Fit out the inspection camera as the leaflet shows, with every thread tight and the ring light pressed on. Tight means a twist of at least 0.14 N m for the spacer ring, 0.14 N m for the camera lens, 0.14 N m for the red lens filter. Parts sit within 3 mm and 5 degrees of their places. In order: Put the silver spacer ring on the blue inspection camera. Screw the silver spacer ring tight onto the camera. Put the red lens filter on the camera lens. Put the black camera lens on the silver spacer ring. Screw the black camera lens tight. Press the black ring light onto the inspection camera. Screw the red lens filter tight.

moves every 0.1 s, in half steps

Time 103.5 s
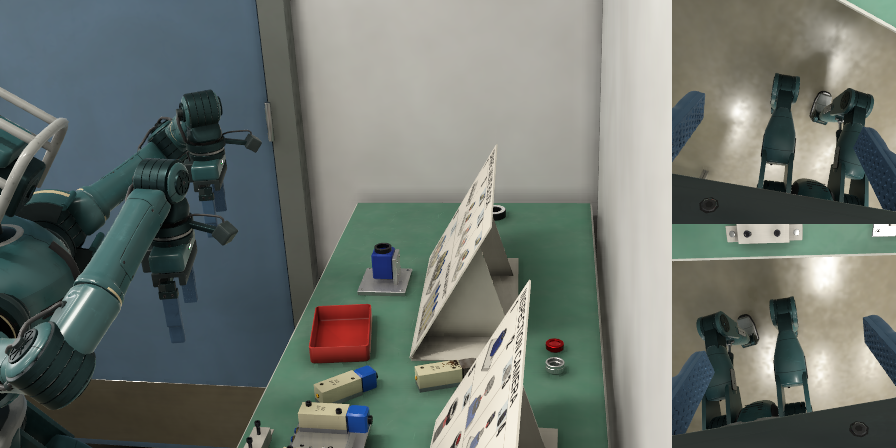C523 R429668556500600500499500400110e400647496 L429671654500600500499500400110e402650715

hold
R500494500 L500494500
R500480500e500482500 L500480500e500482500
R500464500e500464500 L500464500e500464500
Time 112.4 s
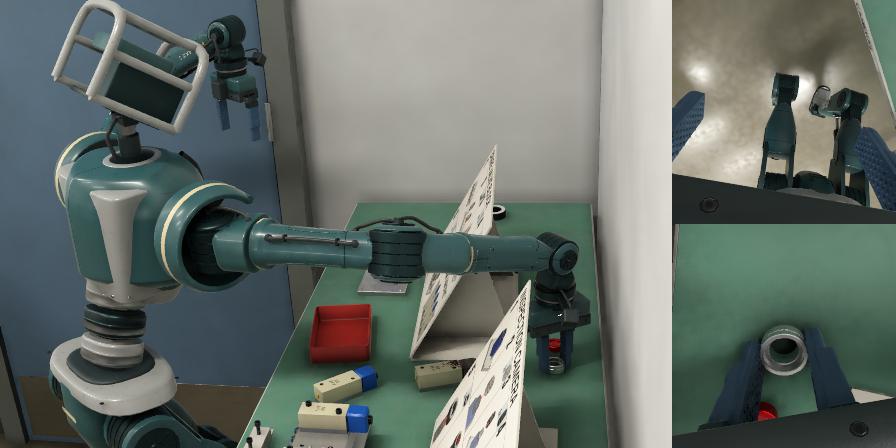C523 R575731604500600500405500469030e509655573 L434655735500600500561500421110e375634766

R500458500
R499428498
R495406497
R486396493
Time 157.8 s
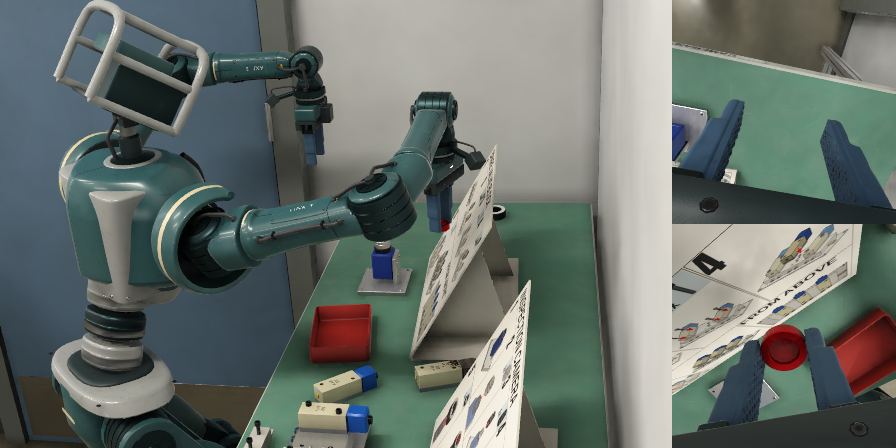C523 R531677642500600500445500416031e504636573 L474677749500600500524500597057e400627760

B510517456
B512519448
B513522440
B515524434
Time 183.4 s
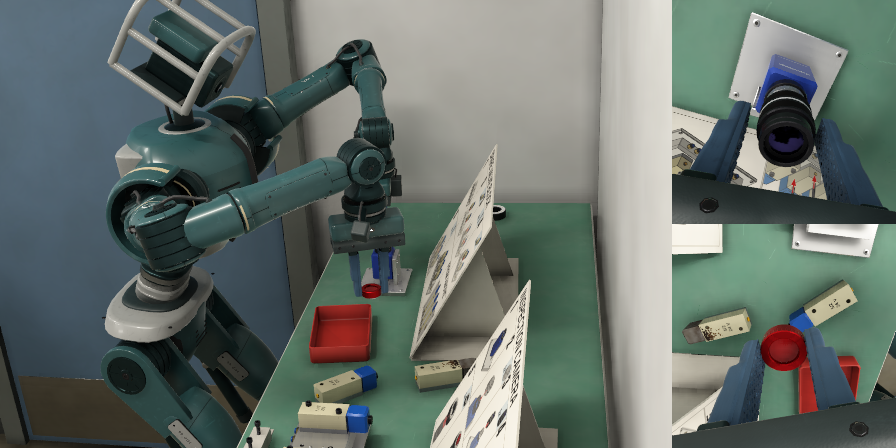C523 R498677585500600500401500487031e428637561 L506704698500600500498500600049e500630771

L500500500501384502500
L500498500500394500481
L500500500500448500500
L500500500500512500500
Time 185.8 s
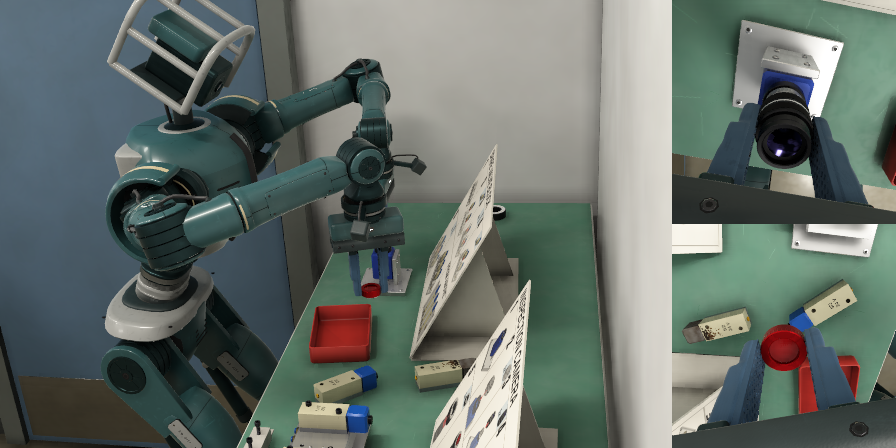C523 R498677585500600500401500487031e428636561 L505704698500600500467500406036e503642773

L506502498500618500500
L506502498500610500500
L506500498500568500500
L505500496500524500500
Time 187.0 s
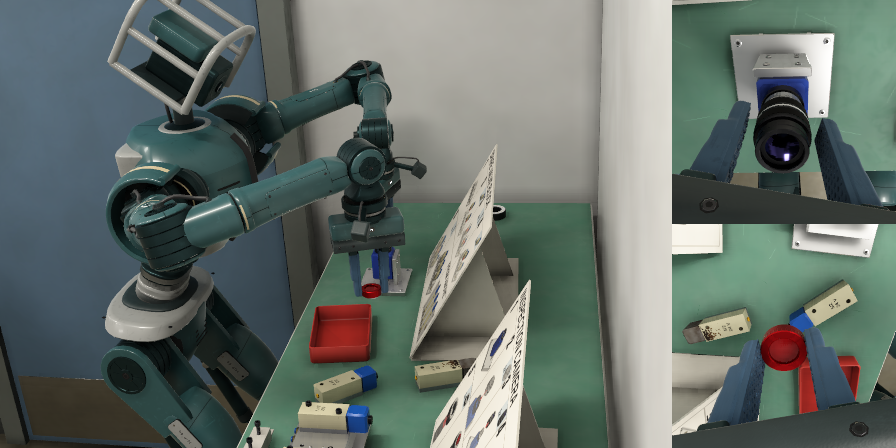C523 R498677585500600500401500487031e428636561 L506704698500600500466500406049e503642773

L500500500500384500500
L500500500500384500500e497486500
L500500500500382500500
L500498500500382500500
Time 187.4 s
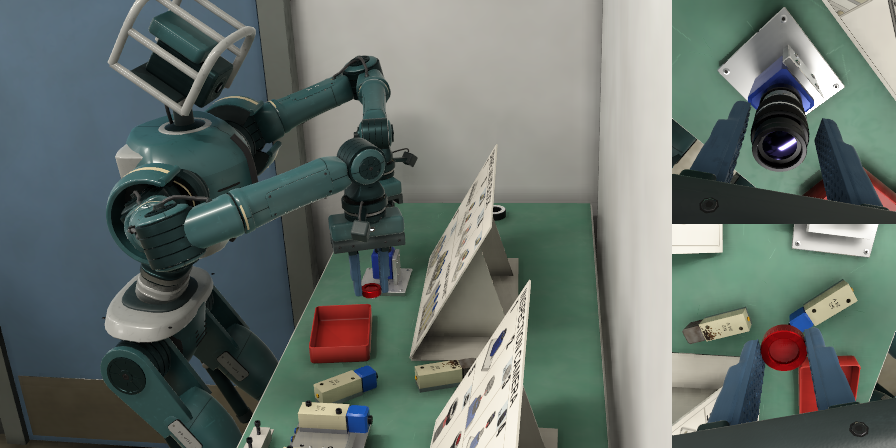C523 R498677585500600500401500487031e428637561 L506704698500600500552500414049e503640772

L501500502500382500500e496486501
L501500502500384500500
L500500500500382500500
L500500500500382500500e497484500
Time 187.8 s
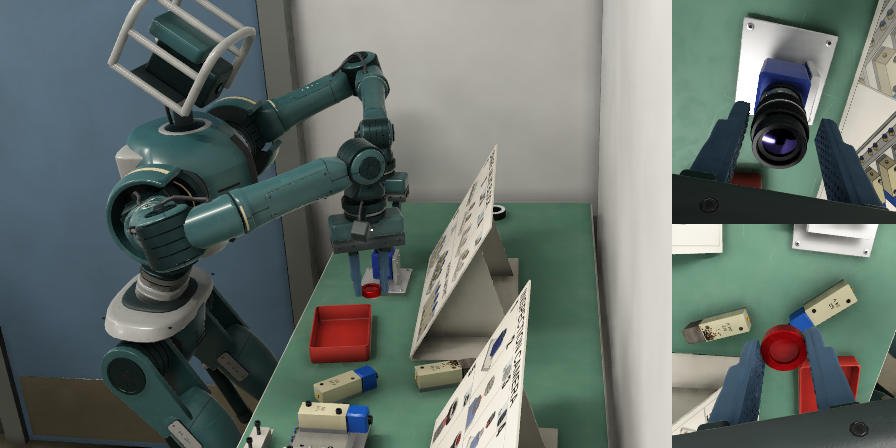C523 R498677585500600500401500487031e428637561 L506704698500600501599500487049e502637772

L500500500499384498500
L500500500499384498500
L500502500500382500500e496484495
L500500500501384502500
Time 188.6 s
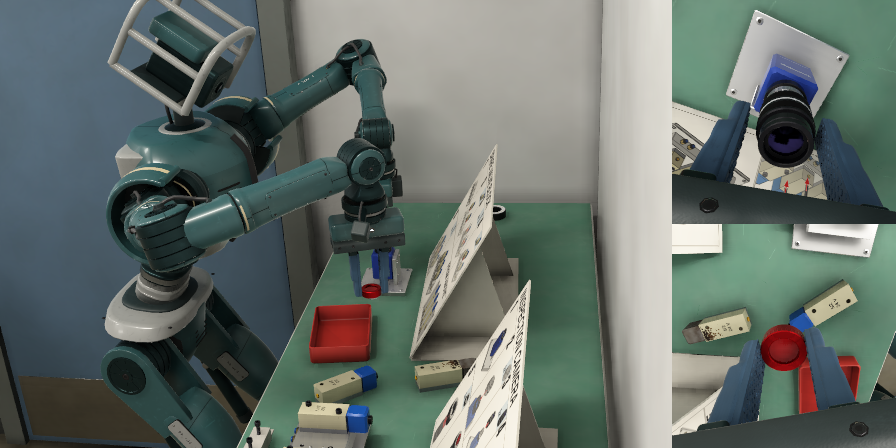C523 R498677585500600500401500487031e428637561 L506704698500600500491500600049e500630771

L499500498500384500500
L500500500500394500481e495478491
L500500500500448500500
L500500500500512500500
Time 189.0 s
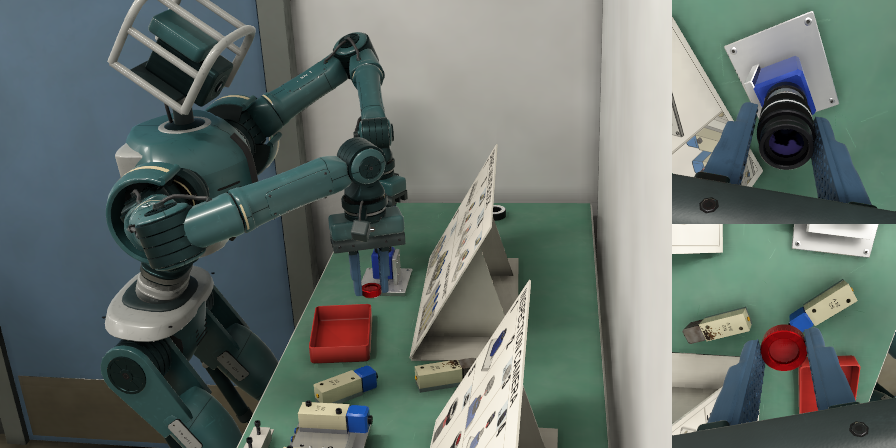C523 R498677585500600500401500487031e428636561 L505704698500600500430500572036e499626770

L503500497500566500500
L503500497500600500500
L503500497500614500500
L503500497500620500490e504518505
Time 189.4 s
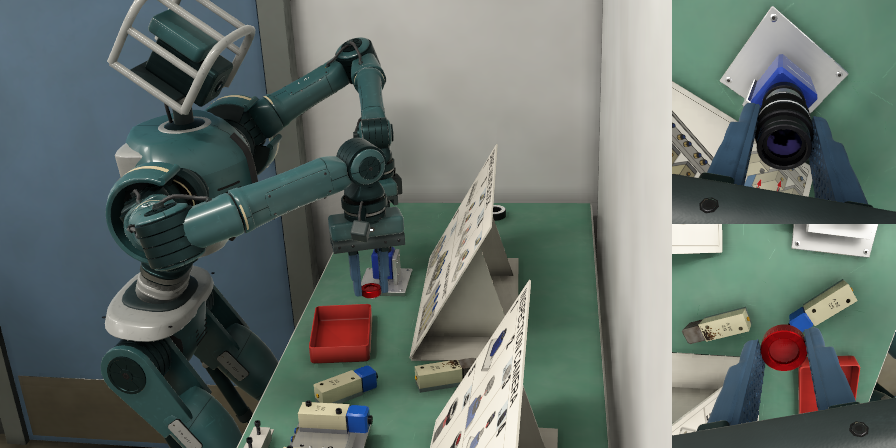C523 R498677585500600500401500487031e428636561 L505704698500600501487499599036e500630771

L503500497498618501500
L503500497500618500500
L503500497500618500500e505514503
L503500497498618501500
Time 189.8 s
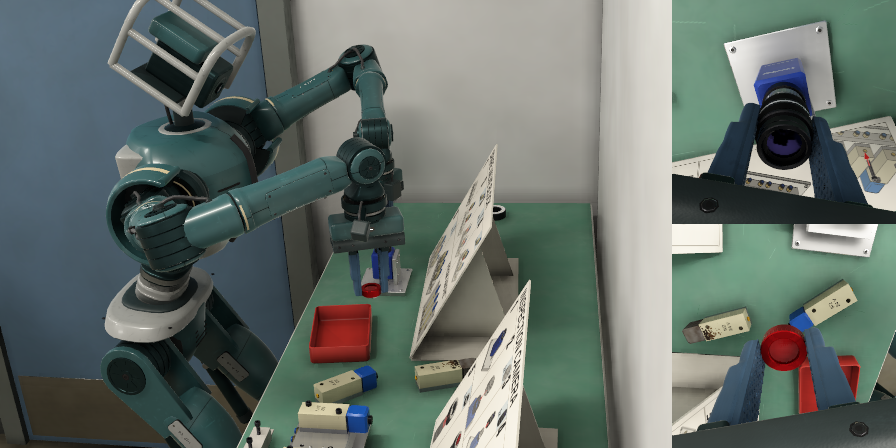C523 R498677585500600500401500487031e428637561 L505704699500600501569500572035e501634771

L504500499500616500500
L504500499500618500500e504512502
L504500499498620501500
L504500499500618500500
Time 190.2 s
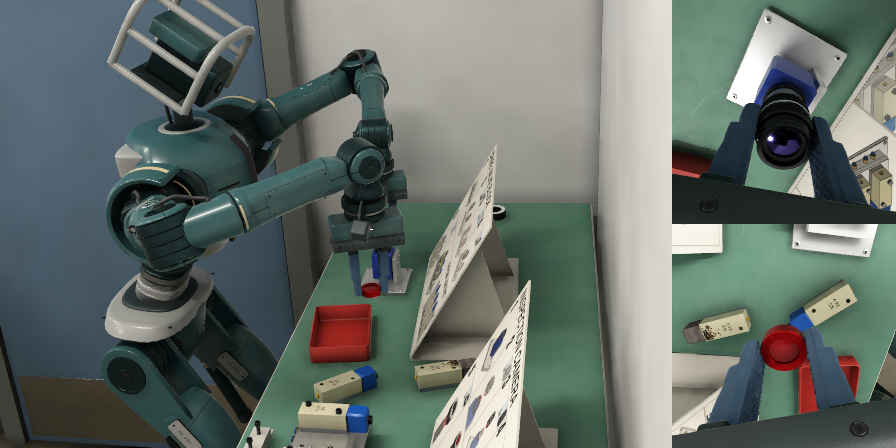C523 R498677585500600500401500487031e428636561 L505704698500600501600500492035e502637772

L504500499500616500500e503512500
L504500499498618501500
L504500499500618500500
L504500499500618500500e503510500
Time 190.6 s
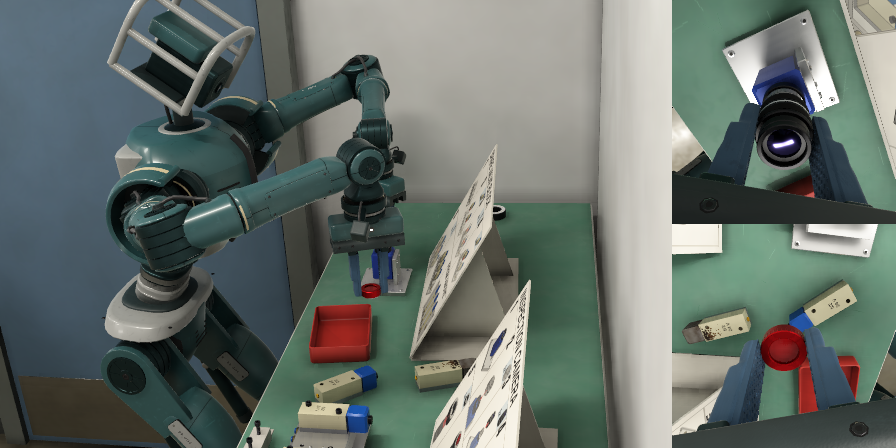C523 R498677585500600500401500487031e428637561 L505704698500600500558500419035e503640773

L506500498500618500500
L506500498500620500500
L506500498500618500500e503510500
L506500498500618500500
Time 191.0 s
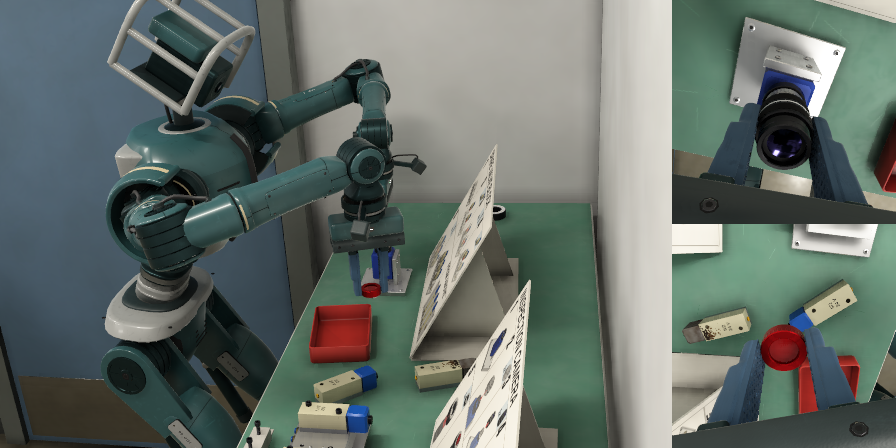C523 R498677585500600500401500487031e428636561 L505704698500600500473500404035e503642773

L506500498500618500500
L506500498500610500500e502508499
L506500498499568498500
L503500500499530498500
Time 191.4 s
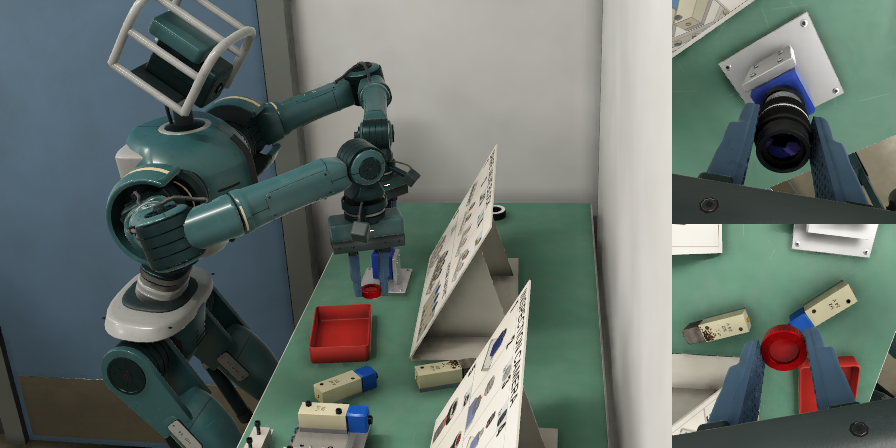C523 R498677585500600501401500487031e428637561 L506704698500600500417500444036e503644773

hold
L501500502
L501500502500504500519
hold
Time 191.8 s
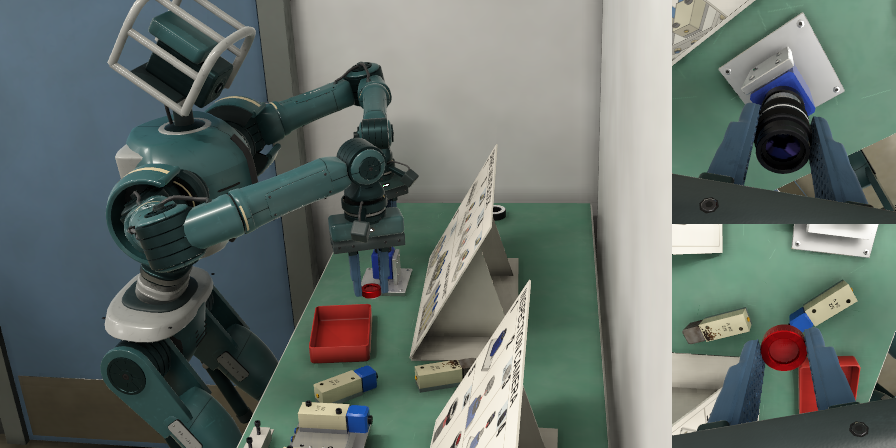C523 R498677585500600500401500487031e428637561 L506704698500600499416500446037e503644773

hold
hold
hold
hold
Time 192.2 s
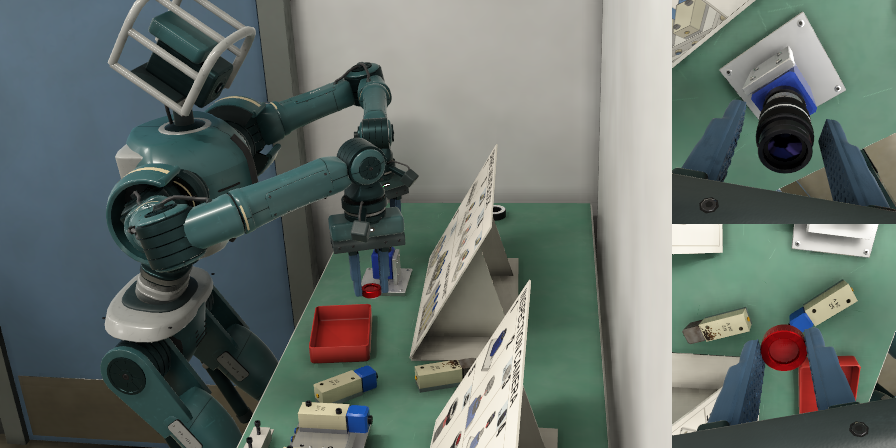C523 R498677585500600500401500487031e428637561 L506704698500600499415500447055e503644773

L500480500
L502460499503498500523
L508436493503486500500
L518424493500476500500
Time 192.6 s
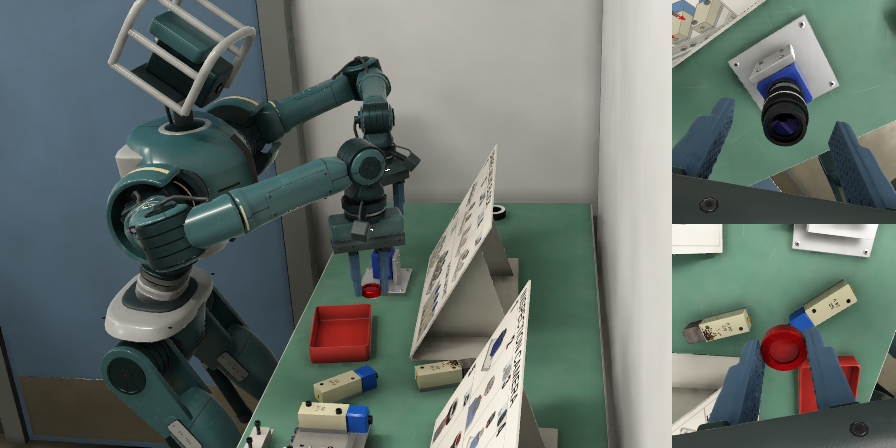C523 R498677585500600500401500487031e428637561 L507693697500600500419500441075e503640772

L541444523500470500500
L565478557500468500500e480496544
L575502578500468500500
L573514582500470500500
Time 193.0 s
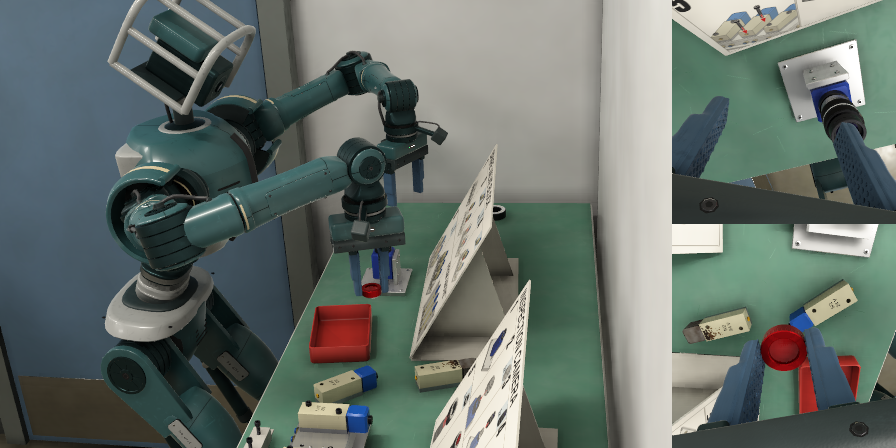C523 R498677585500600500401500487031e428636561 L521689710500600500435500424078e499639780

L569520580500470500500
L568522579502470499500
L566524580502470499500
L566526580502468499500e482512528
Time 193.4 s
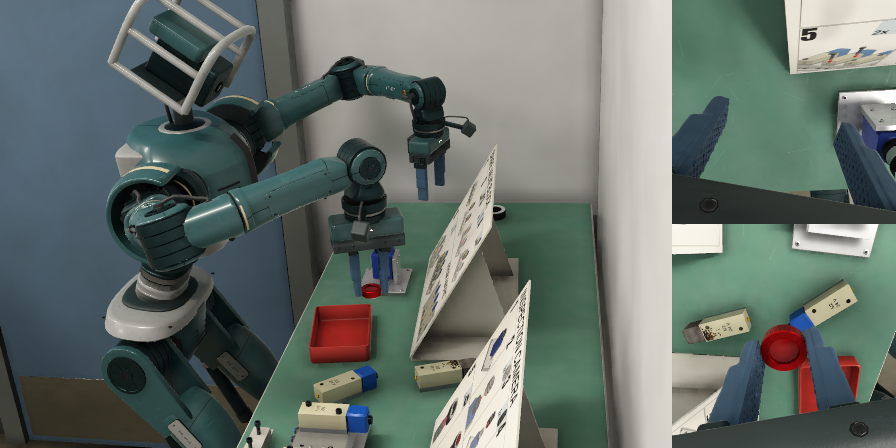C523 R498677585500600500401500487031e428636561 L536694727500600500455500411078e494644789

L566528580502468499500
L565528581500470500500
L565528581500470500500
L565528581500468497500
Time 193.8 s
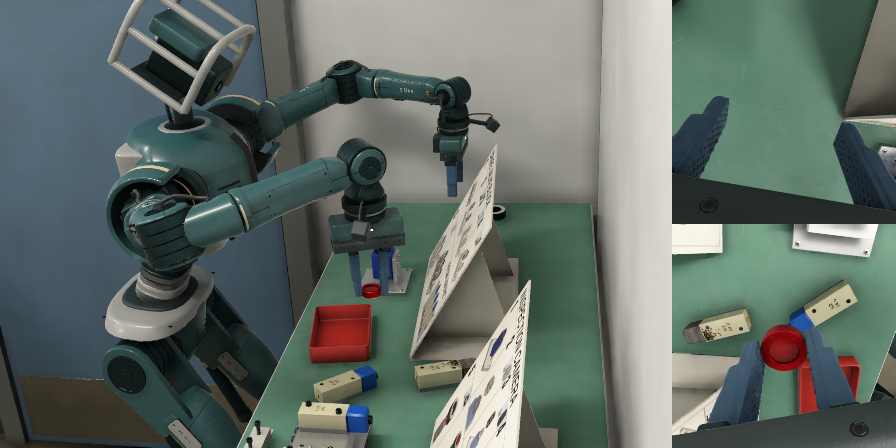C523 R498677585500600500401500487031e428636561 L551700746499600500478500403078e492647793

L562528578500468497500
L562530578502470499500
L563528580502470499500
L563528580500470500500
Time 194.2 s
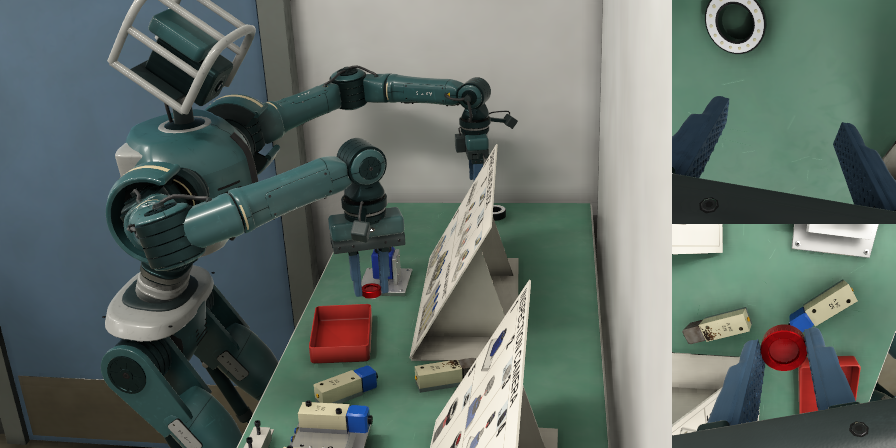C523 R498677585500600500401500487031e428636561 L564707764500600500501500400078e494650791

L558524571502470499500
L551522559502472499500
L537514540502482499500
L522506523
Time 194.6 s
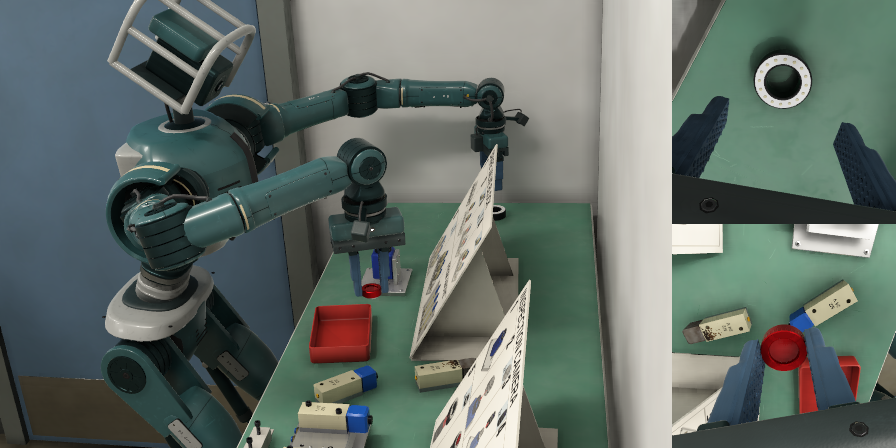C523 R498677585500600500401500487031e428636561 L574711776499600500518500402078e499653784

L511502509
hold
hold
hold
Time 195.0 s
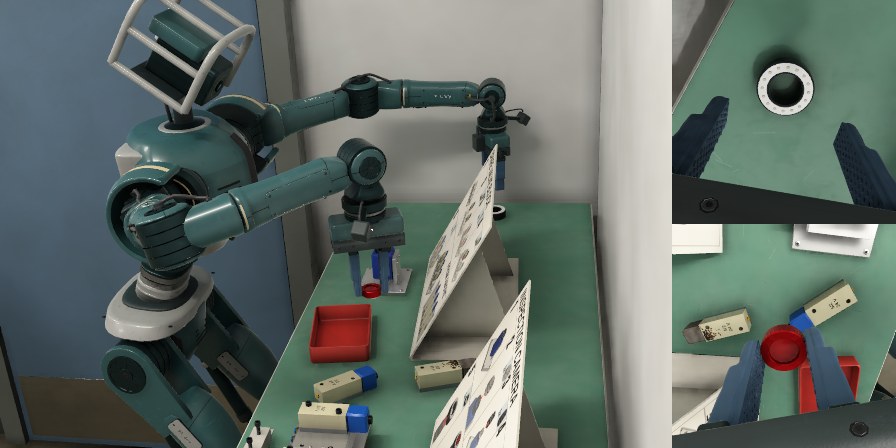C523 R498677585500600500401500487031e428636561 L575711776500600501518501402078e500654783

L502516499499500498500
L500536500
L499554498
L499564498
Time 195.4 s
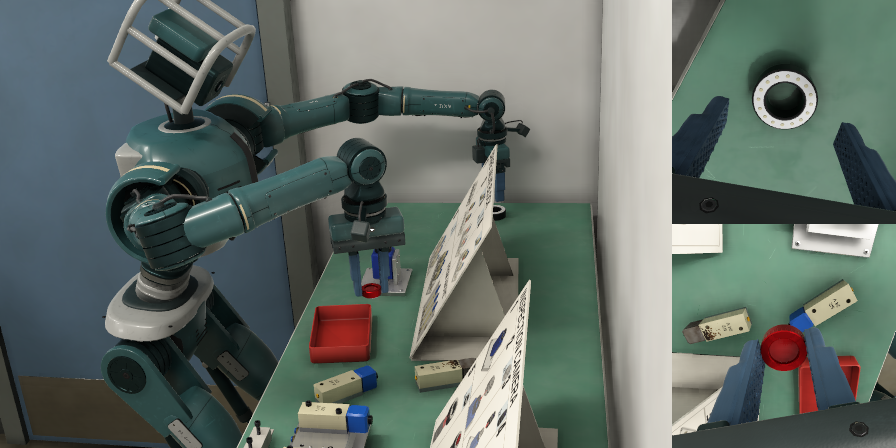C523 R498677585500600500401500487031e428636561 L575720776500600500518500402078e500657783

L499562498
L499552498e505516493
L502536499
L500522500
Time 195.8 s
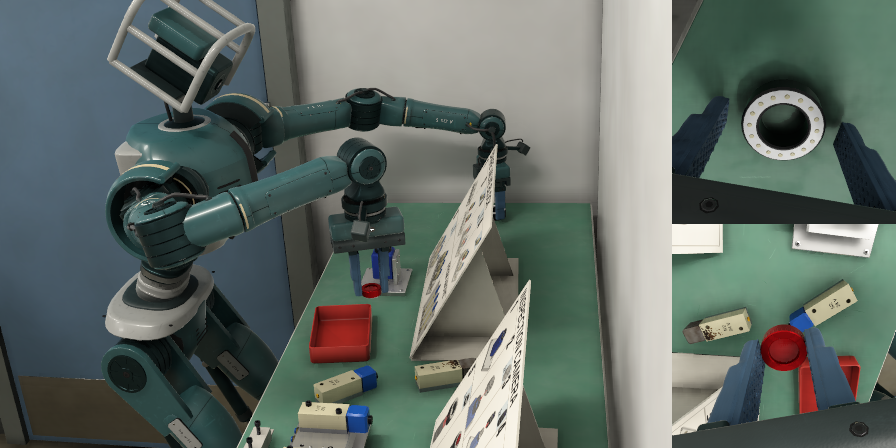C523 R498677585500600500401500487031e428636561 L575730776500600500518500402078e501661782

L499512498
hold
hold
L500500500500500500473
hold
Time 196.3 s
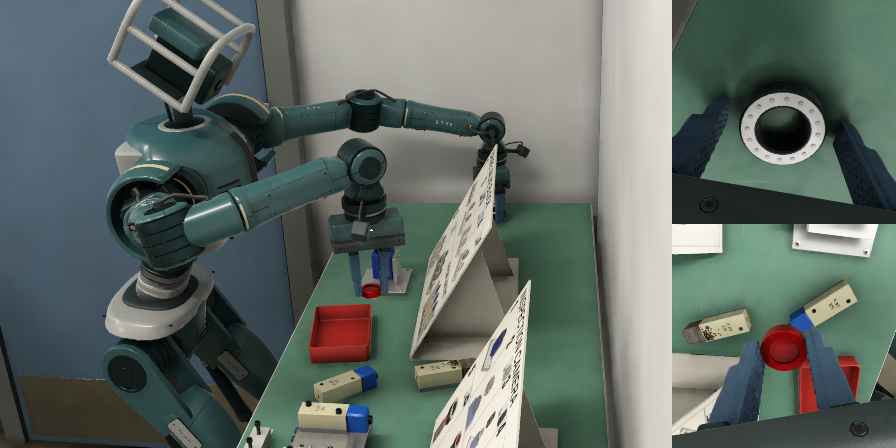C523 R498677585500600500401500487031e428636561 L574731776500600500518500402073e501662782

hold
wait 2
L500500500500500500492
hold
hold
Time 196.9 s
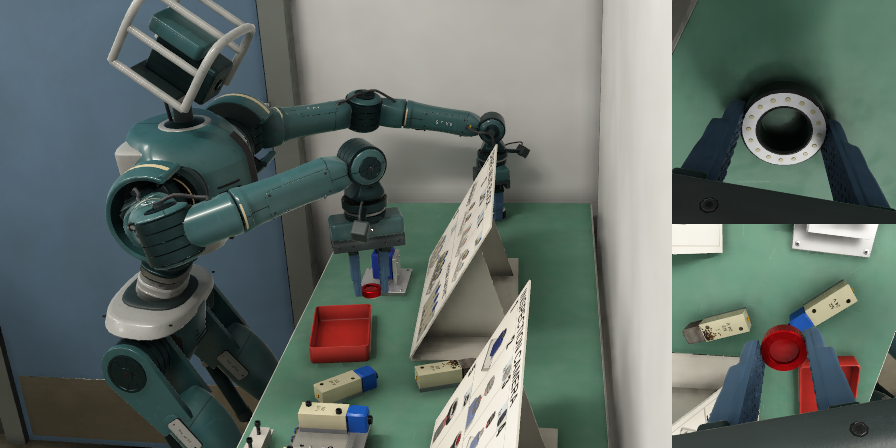C523 R498677585500600500401500487031e428636561 L574731776500600500518500402055e501662782

R502500517500476500500 L500480500
R500500537500450500500 L499458498
R496500566500442500500 L493432495
R495498589500442500500 L487410488
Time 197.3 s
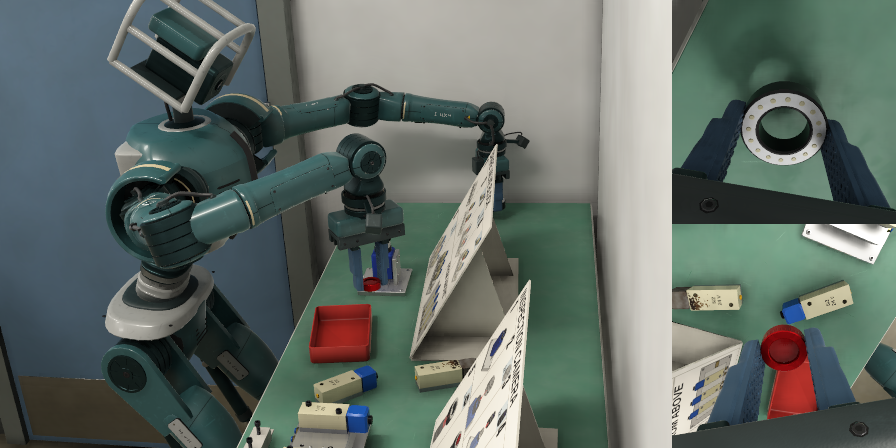C523 R498677593500600500409500459031e431635562 L574723775501600500518500402055e499658784

R493500599500442500500e535482520 L479402479
R494502600500444500500 L471404472
R497504600500444500500 L467406471
R498508599501444502500 L466408466
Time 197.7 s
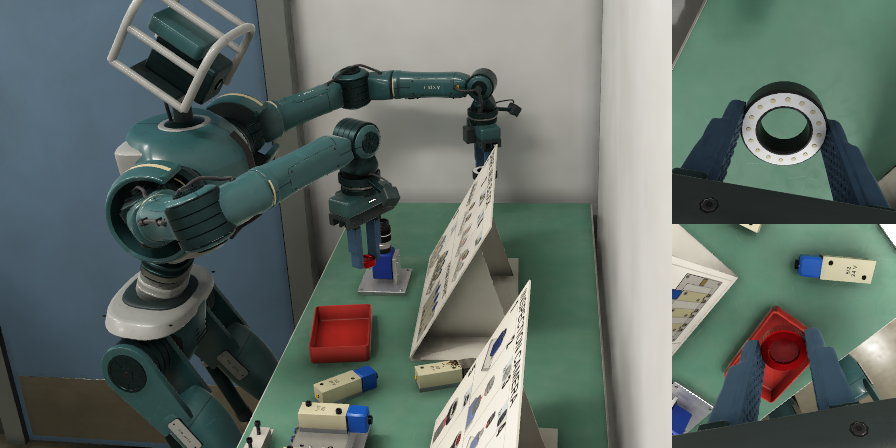C523 R496677615500600499435499424031e440632567 L568701770501600500518500402055e495649790

R500512598503444500500 L465410462
R501512599502444499500e555488542 L463412460
R502512598500444500500 L463424463
R507514600500442500500 L464438465
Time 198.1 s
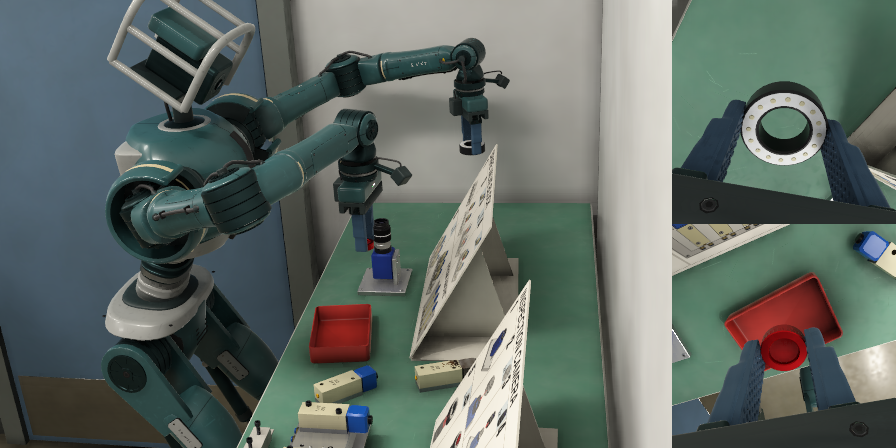C523 R496680637500600499474499403031e453630577 L560682761501600500518500402055e492642792

R509516600503442500500 L472462474
R510516597503444500500e557500567 L482484482
R511516599500444500500 L491494489
R512516597500444500500
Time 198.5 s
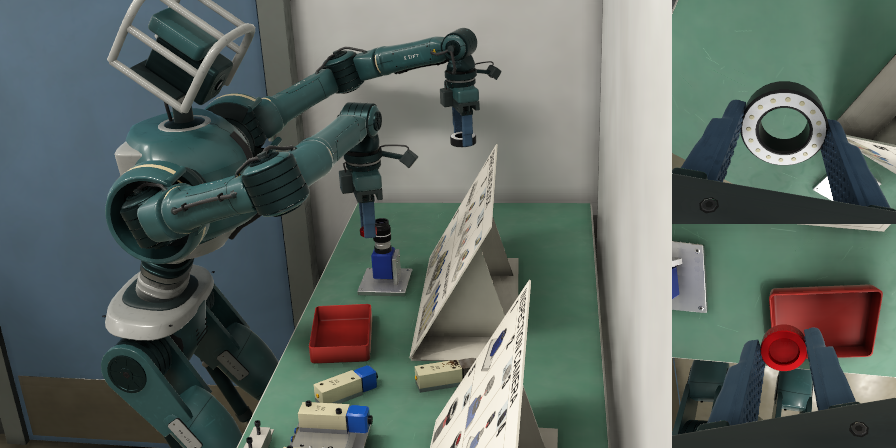C523 R499684659499600499518500402031e466630592 L555677757501600500518500402055e491640792

R514518596502444499500
R512520597502444499500
R514520599502442499500e537512587
R516520595502442499500
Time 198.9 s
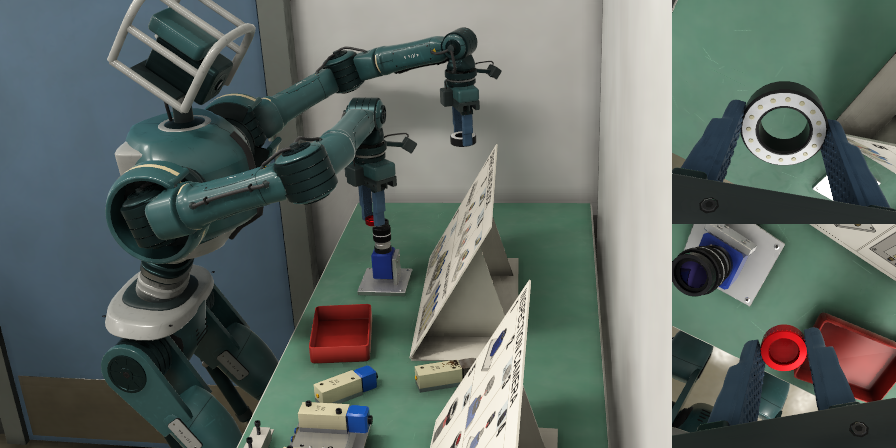C523 R502688681499600500559500419031e476634610 L555676757500600500518500402055e491640792

R515518585502444499500
R513516573500448500500
R507510552500468500500
R505506530
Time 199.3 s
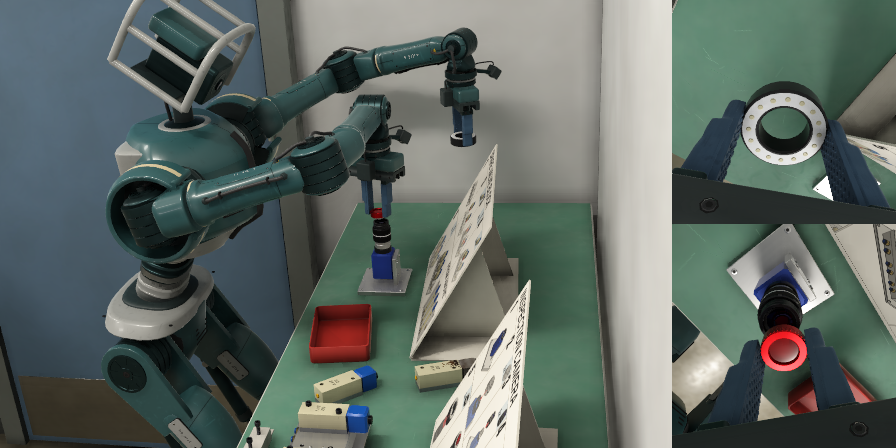C523 R504691697499600499583500445031e480637626 L556677757500600500518500402055e491640792

R503502513
hold
hold
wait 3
R502500499
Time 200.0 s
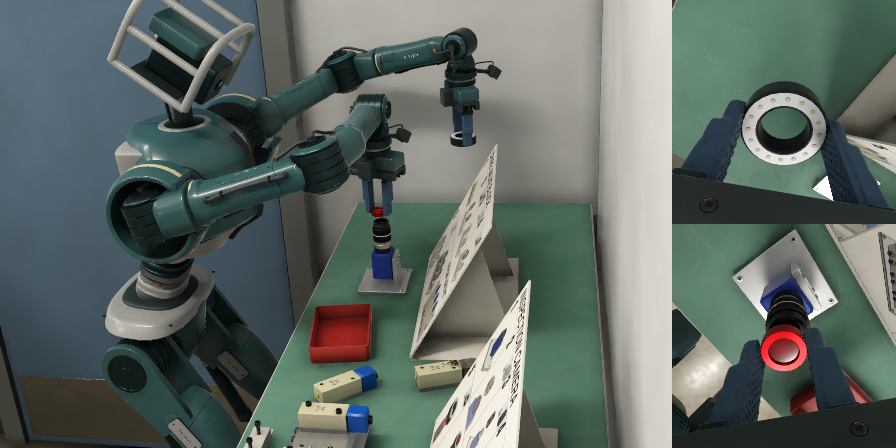C523 R505692699499600500583500445031e481638628 L555677757500600500518500402055e491640792

hold
hold
hold
R502504499
R503508497
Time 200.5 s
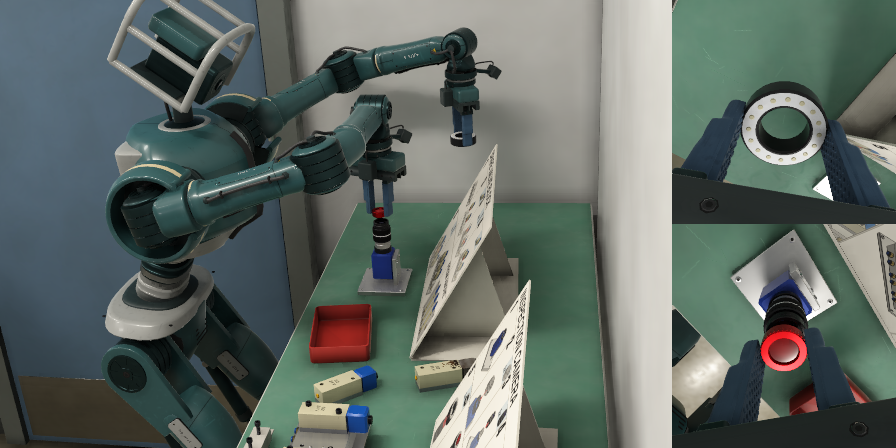C523 R505692698499600500583500445031e481638628 L555677757500600500518500402055e491640792

R503510497
R502512499
R500512500
R500510500502506499500
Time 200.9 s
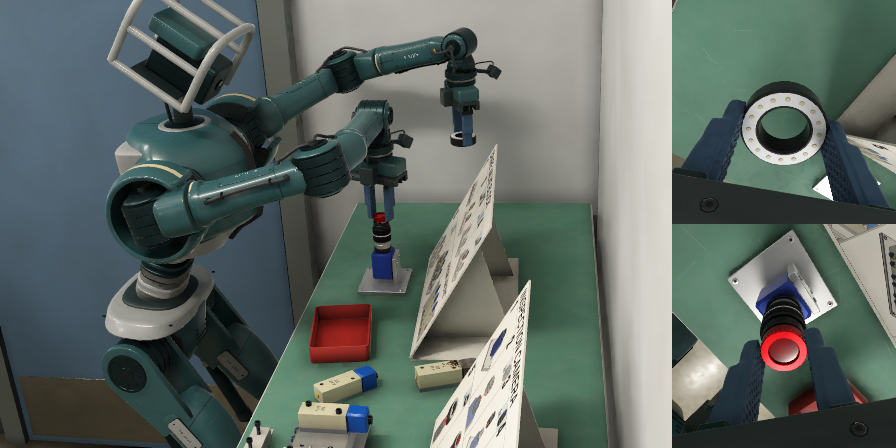C523 R505695698499600500583500444031e481639627 L555677757500600500518500402055e491640792

R500506500500544497500
R502504499500586500500
R502504499500606500500e495482504
R502506499500608500500 Le497494500
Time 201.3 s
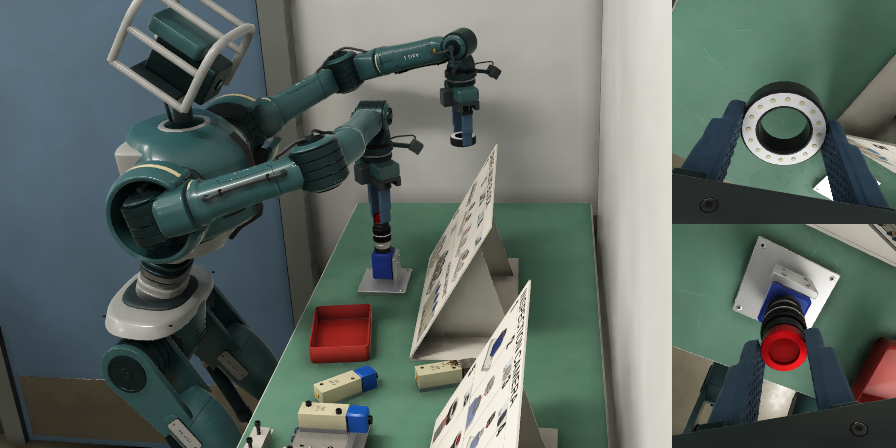C523 R505695698500600500534500406031e480637627 L555677757500600500518500402055e491640792

R502506499500608500500
R502506499500610500500
R502506499500610500500
R502506499500608500500
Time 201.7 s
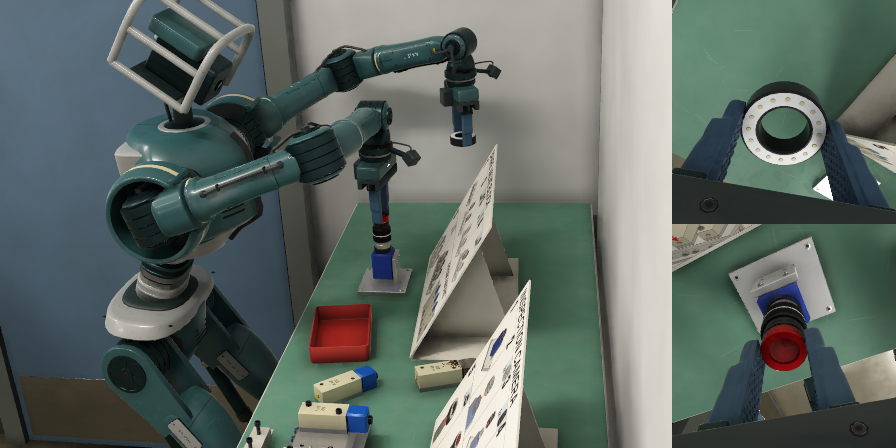C523 R505695699500600500454500411031e479633628 L555676757501600500518500402055e491639792

R502504499500608500500e492476507
R502504499500610500500
R502504499500610500500
R502504499500610500500
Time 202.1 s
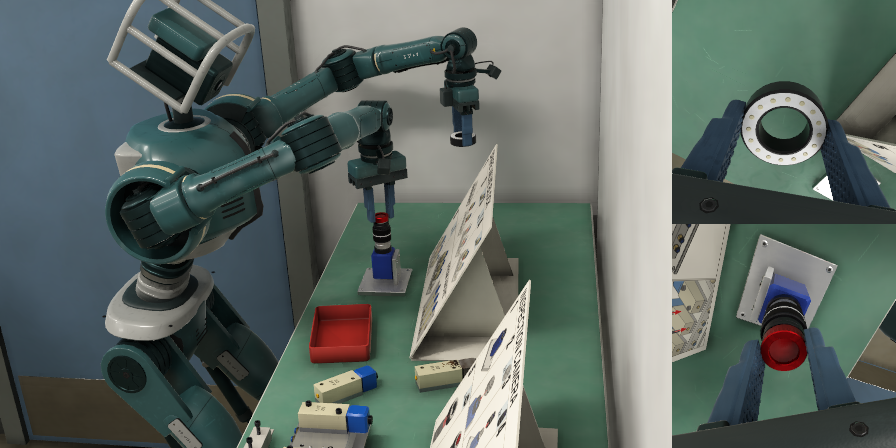C523 R505695699500600501404500473031e478629629 L555676757500600500518500402055e491639792

R502504499500610500500
R502504499499610498500e489472512
R500504500499608498500
R500504500500608500500
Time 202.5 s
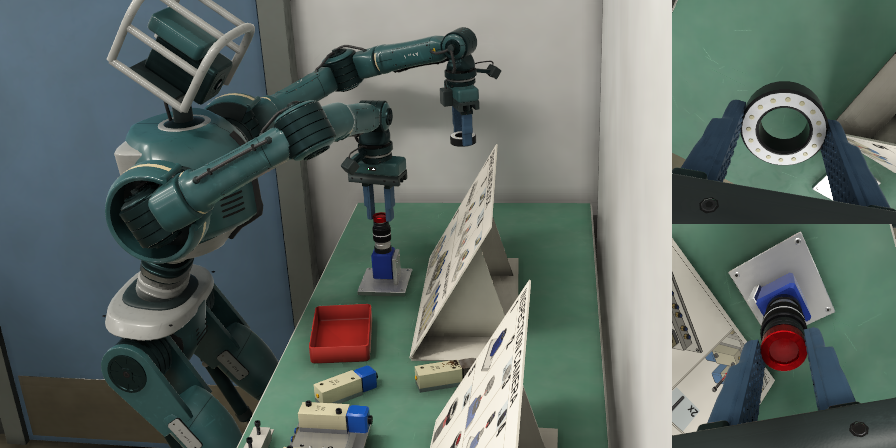C523 R506695699500600500415500553031e476623631 L555676757501600500518500402055e491639792

R500502500500610500500
R500502500500608500500e484472519
R500502500500608500500 L500500500
R500502500500608500500
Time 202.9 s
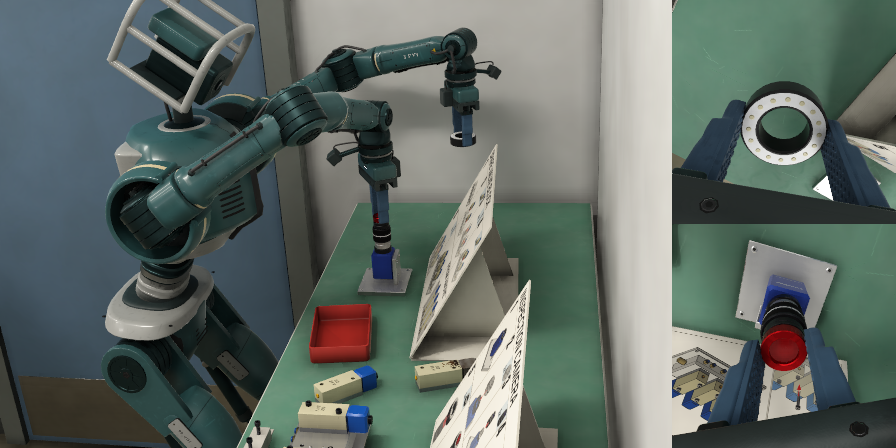C523 R506695698500600500483500599031e472617634 L555677757500600500518500402055e491639792

R500502500500608500500
R500502500500608500500
R500502500500608500500
R501502502500606500500e489486518
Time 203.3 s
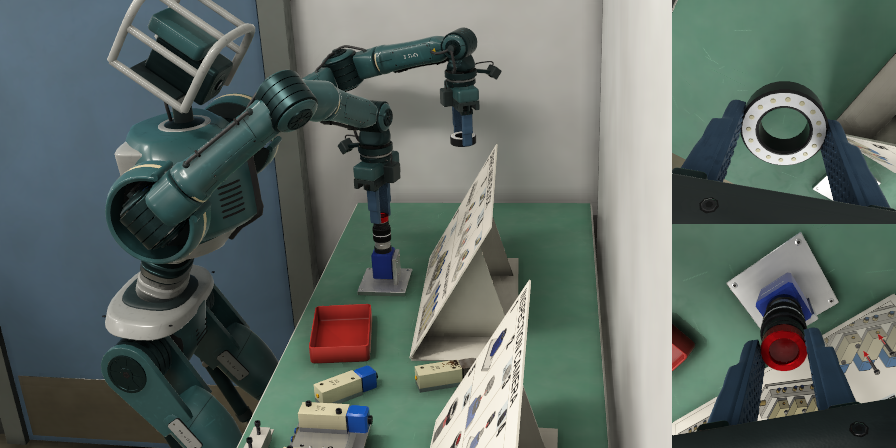C523 R505695698500600500561500580031e468612639 L555677757500600500518500402055e491639792

R503502500500608500500e500498506
R502502499500608500500e502502499
R502502499500608500500e497496503
R502502499500600500500
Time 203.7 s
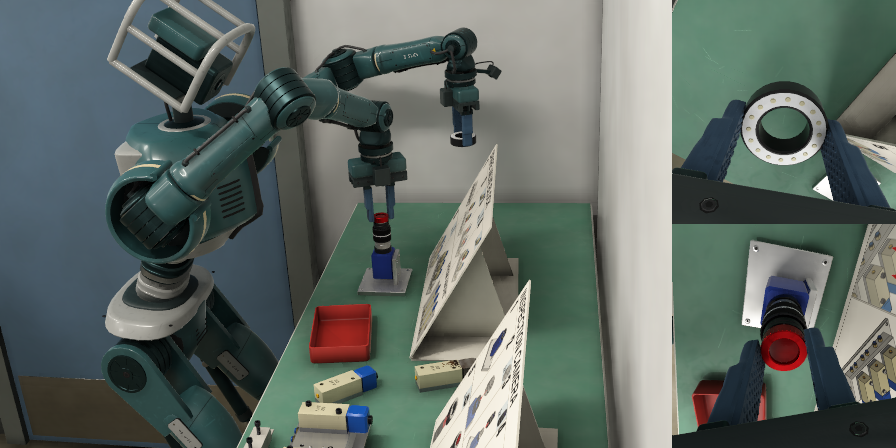C523 R505695698500600500599500511031e468611640 L555676757500600500518500402055e491639792

R503502500500562500500
R501502502500522500500
hold
hold
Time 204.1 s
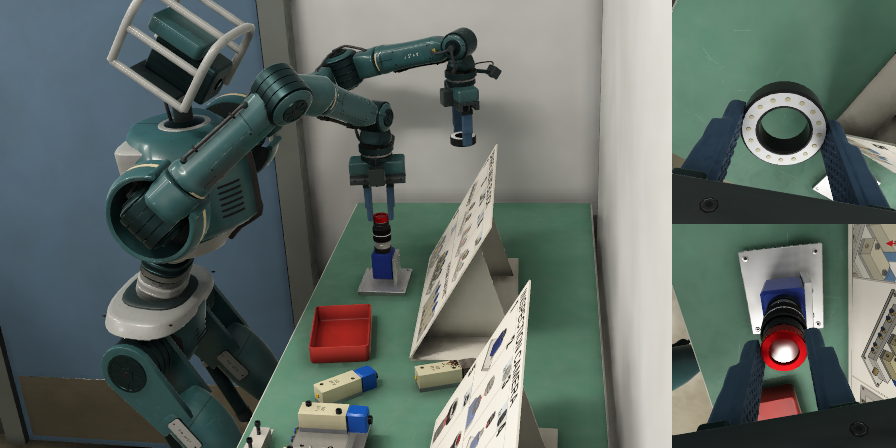C523 R505695698500600500600500492031e466610642 L555677757500600500518500402055e491639792

R502502499500496500514
R502502499500486500513
R503502500500446500500
R501502502500406500500
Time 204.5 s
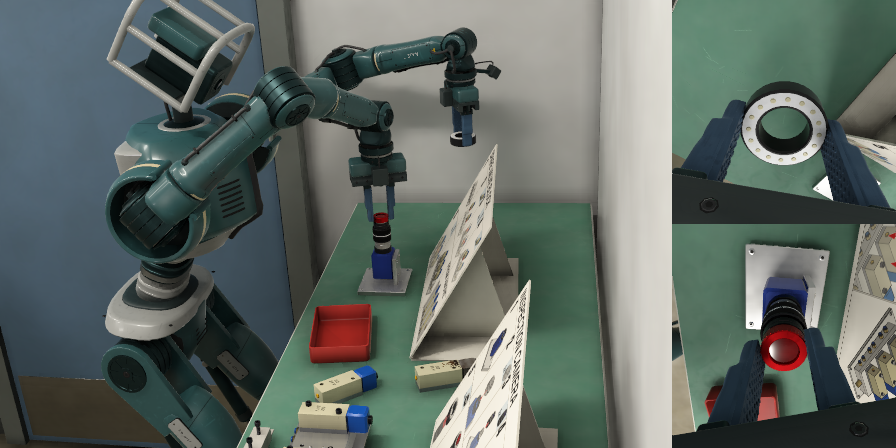C523 R505695698500600499598501519031e468611641 L555677757500600500518500402055e491639792

R502502499502390499500
R502502499502386499500
R500502500500386500500
R500498500500388500500
